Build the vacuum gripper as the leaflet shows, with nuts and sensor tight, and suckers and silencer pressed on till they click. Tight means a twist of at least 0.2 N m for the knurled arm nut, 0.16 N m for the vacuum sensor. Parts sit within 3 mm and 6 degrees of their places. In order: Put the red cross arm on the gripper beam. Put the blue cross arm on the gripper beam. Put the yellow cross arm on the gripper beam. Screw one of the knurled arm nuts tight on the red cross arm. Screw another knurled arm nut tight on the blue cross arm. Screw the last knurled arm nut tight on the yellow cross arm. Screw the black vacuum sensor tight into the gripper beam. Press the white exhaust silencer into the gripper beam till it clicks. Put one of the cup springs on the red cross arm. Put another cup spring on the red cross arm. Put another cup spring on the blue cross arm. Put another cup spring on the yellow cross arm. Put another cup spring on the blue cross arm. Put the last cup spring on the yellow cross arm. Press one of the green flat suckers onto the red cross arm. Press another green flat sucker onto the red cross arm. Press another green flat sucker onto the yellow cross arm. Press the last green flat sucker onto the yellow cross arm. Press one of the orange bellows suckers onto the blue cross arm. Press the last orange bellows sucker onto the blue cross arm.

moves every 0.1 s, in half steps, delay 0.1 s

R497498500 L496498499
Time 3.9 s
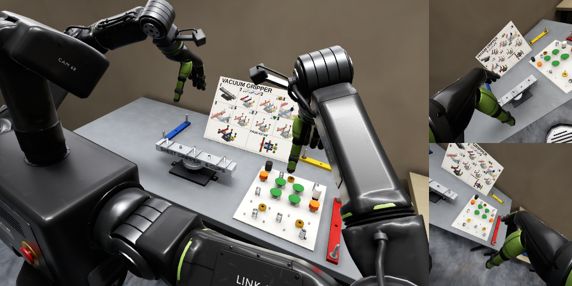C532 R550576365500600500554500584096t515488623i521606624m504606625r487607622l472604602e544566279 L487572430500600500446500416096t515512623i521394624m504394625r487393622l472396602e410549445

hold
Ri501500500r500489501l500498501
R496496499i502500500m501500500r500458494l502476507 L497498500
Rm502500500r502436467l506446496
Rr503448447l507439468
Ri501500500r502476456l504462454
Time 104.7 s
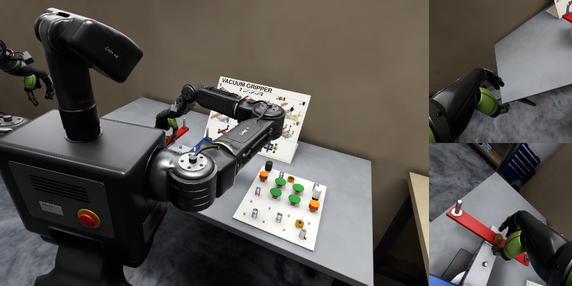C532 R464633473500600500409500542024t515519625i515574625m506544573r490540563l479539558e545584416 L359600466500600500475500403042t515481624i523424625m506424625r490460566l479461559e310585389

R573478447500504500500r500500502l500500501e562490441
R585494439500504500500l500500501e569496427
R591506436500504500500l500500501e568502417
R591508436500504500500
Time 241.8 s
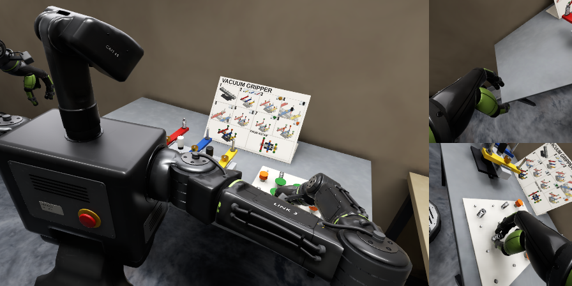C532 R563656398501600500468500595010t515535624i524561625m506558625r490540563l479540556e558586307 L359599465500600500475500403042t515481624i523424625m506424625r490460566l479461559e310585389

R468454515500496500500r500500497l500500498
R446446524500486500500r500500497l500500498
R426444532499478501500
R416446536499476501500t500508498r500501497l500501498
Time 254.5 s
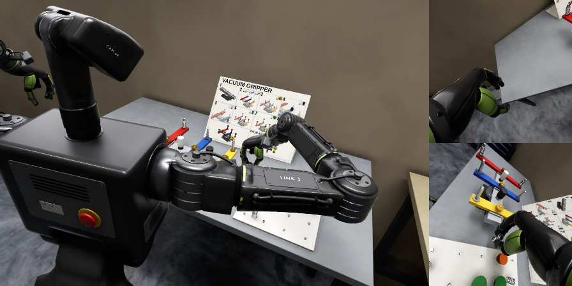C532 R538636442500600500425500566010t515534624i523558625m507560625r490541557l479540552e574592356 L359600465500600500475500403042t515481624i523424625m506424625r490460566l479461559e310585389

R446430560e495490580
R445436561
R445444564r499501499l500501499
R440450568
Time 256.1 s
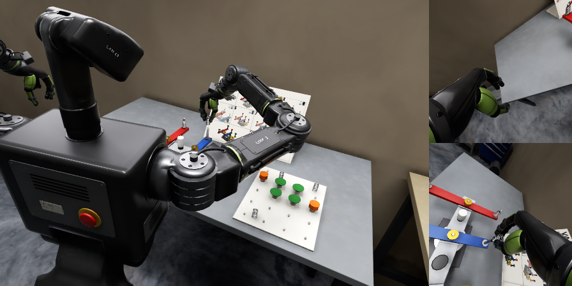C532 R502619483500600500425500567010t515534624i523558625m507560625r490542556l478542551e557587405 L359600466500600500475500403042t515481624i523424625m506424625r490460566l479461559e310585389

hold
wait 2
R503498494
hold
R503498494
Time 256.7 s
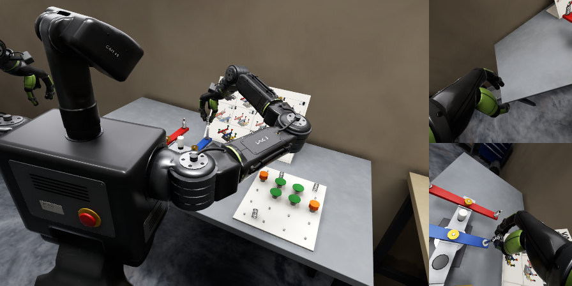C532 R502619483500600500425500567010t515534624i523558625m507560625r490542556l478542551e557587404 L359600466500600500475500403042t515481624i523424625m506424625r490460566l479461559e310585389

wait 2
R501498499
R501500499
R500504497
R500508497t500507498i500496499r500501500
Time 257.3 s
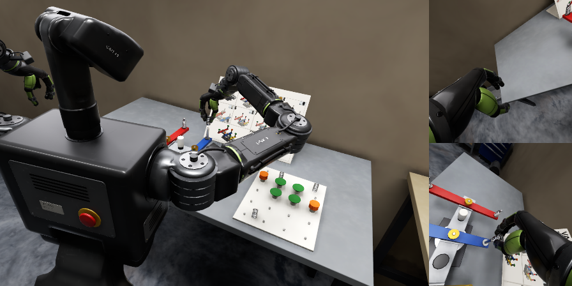C532 R502619483500600500425500567010t515534624i523558625m507560625r490542556l478542551e557587404 L359600466500600500475500403042t515481624i523424625m506424625r490460566l479461559e310585389

R500510497
R500508497
R502508496
R503508497
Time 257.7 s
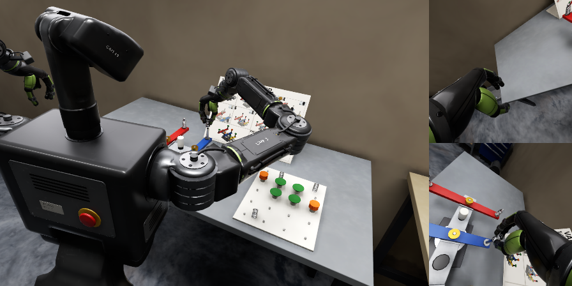C532 R502622483500600500425500567010t515534624i524558625m507560625r490543556l478542551e557588404 L359600466500600500475500403042t515481624i523424625m506424625r490460566l479461559e310585389

R501508499
R500508497
R500506497
R501504499
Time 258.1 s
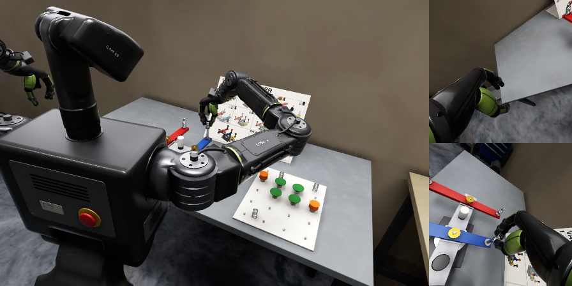C532 R502624483500600500425500567010t515534624i524558625m507560625r490543556l478542551e557589404 L359600466500600500475500403042t515481624i523424625m506424625r490460566l479461559e310585389

hold
hold
R502496496
R502498496t500509497m499495498
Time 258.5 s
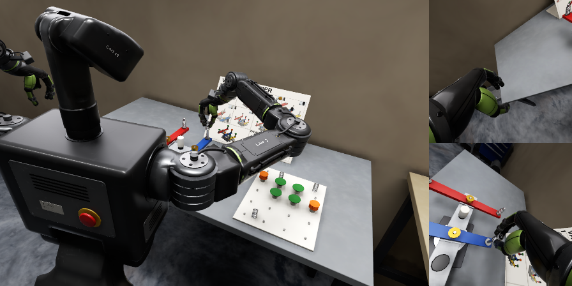C532 R502625483500600500425500567010t515534624i524558625m507560625r490543556l478542551e557589404 L359600466500600500475500403042t515481624i523424625m506424625r490460566l479461559e310585389

R502514496t501511497i499495498m499494498
R500534497t501512497
R501542499i499494498m500493498
R501538499t501510497i499496499m500494498
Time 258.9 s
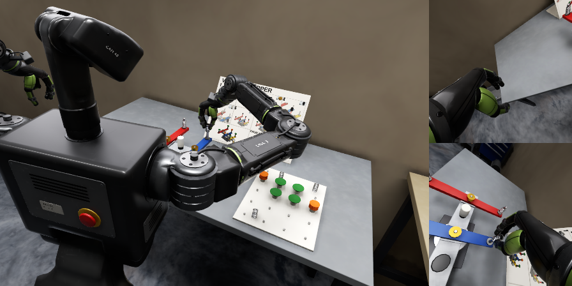C532 R502629483500600500425500567009t515535624i524557625m506560625r490543556l478542551e557592404 L359600466500600500475500403042t515481624i523424625m506424625r490460566l479461559e310585389

R501522499t500504499i500499500m500498499
R500506497t500499500i500501500m500501500
Rt500497500i500503500m500504500
Rt500496500i500505500m500505500
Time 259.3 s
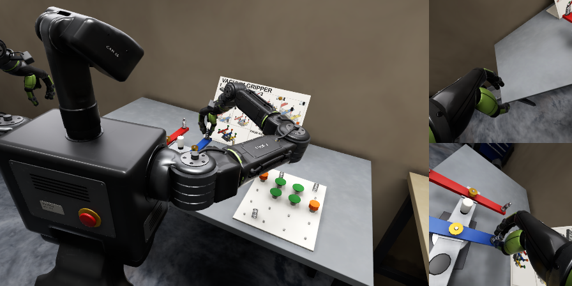C532 R502634483500600500425500567012t515533624i524558625m506561625r490543556l478542551e558594404 L359600466500600500475500403042t515481624i523424625m506424625r490460566l479461559e310585389

Rt500493500i500509500m500507500r500500503l500499501
Rt500495500m500504500r500500504l501498505
Rr501496505l501499504
Rr500498506l501499506
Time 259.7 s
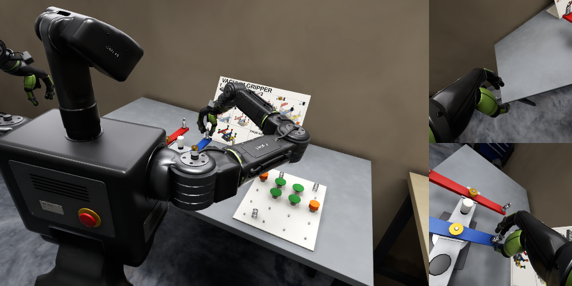C532 R502634483500600500425500567025t514527624i524566625m506567625r490543559l478540553e557594404 L359600466500600500475500403042t515481624i523424625m506424625r490460566l479461559e310585389

Rr500500503
Rt500498500i500502500m500502500r500501503l500499504
Rr500500502l500500502
R503496497
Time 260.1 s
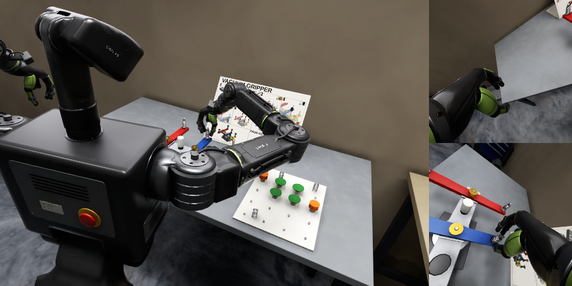C532 R502634483500600500425500567028t514525624i524568625m506569625r490541564l478539559e557594404 L359600466500600500475500403042t515481624i523424625m506424625r490460566l479461559e310585389

R503474497e501484499
R506448497r500499501e500470503
R525440488500504500500
R546448477500508500500
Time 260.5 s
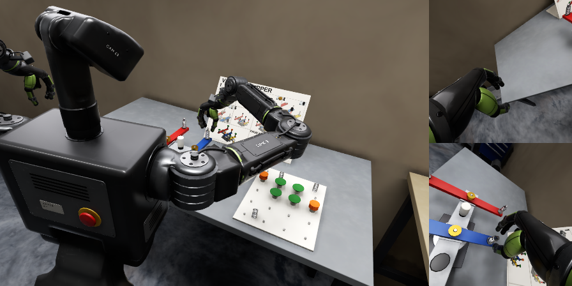C532 R504625482500600500426500567029t514525624i524569625m506569625r490540566l478539559e558589403 L359600466500600500475500403042t515481624i523424625m506424625r490460566l479461559e310585389

R573468464500514500500
R593488456500520500500
R603506455500522500500
R601514457500522500500e536506427
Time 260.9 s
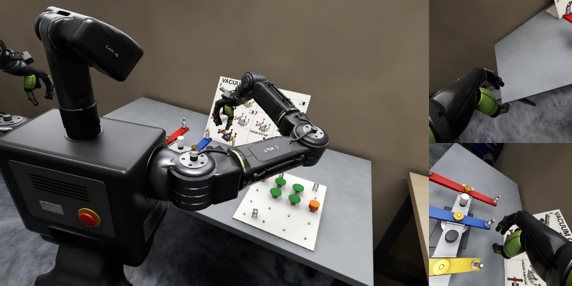C532 R522622474500600500436500577029t514525624i524569625m506569625r490540566l478539559e567589389 L359599466500600500475500403042t515481624i523424625m506424625r490460566l479461559e310585389

R598520457500522500500e530502426
R597524455500522500500t501499500i499501500m500501500
R597528455500522500500
R597528455500522500500i500501500
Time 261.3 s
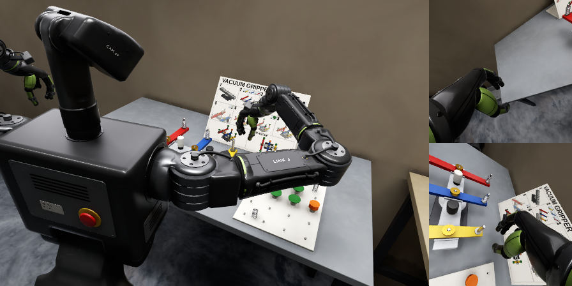C532 R543627465500600501450500586031t515524624i523570625m506570625r490540566l478539559e572591373 L359599466500600500475500403042t515481624i523424625m506424625r490460566l479461559e310585389

R596530456500520500500
R596532456500520500500
R597532458499522499500
R597530458499522499500
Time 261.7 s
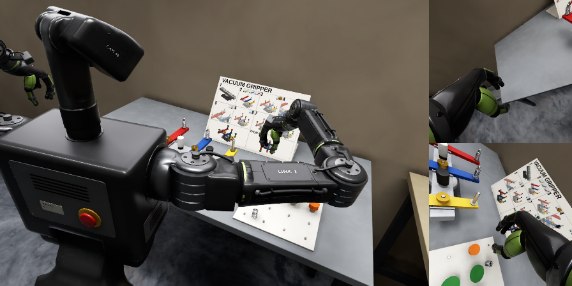C532 R565634456500600500464500593031t515524624i524570625m506570625r490540566l478539559e574592360 L359599465500600500475500403042t515481624i523424625m506424625r490460566l479461559e310585389

R596530456500520500500
R596530456500520500500
R596532456500522500500
R596532456500522500500
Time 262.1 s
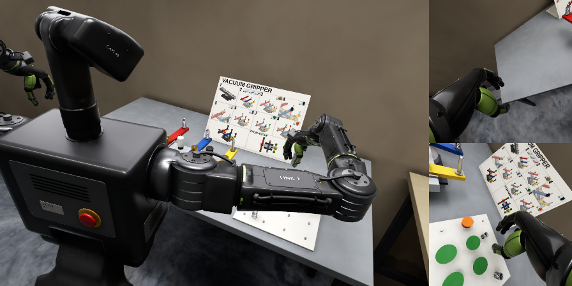C532 R585642446500600500479500598031t515524624i524570625m506570625r490540566l478539559e574592351 L359599465500600500475500403042t515481624i523424625m506424625r490460566l479461559e310585389

R594532458500522500500
R588532463499522499500
R564530472500516497500
R536526483
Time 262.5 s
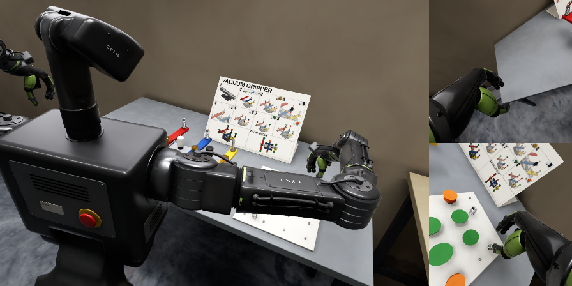C532 R603649438500600500494500600031t515524624i524570625m506570625r490540566l478539559e574593348 L359599465500600500475500403042t515481624i523424625m506424625r490460566l479461559e310585389

R515516492
hold
hold
hold
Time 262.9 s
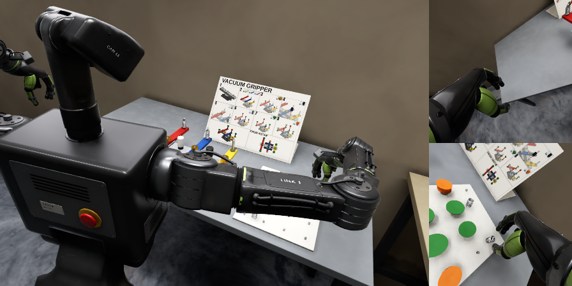C532 R605651437501600500494500600031t515524624i524570625m506570625r490540566l478539559e574593349 L359599465500600500475500403042t515481624i523424625m506424625r490460566l479461559e310585389

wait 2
R499498501
R497498503
hold
R497498500
